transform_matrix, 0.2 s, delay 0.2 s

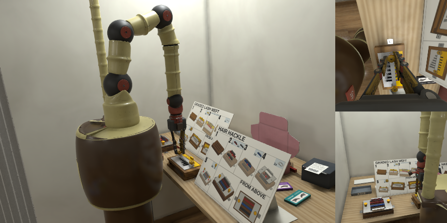R 314 118 88, 0 -1 -100, 99 16 0, 23. Base. Camera 31 -1217 662, 17 95 -25, 98 -20 -9
matrix: -0.156 0.988 -0.002 0.314 0.988 0.156 -0.008 0.118 -0.008 -0.003 -1.000 0.088; gripper: 0.023
base: 0.000 0.000 0.000

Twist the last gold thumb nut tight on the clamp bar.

matrix: 0.707 0.708 0.003 0.314 0.708 -0.707 0.005 0.120 0.005 -0.002 -1.000 0.088; gripper: 0.000
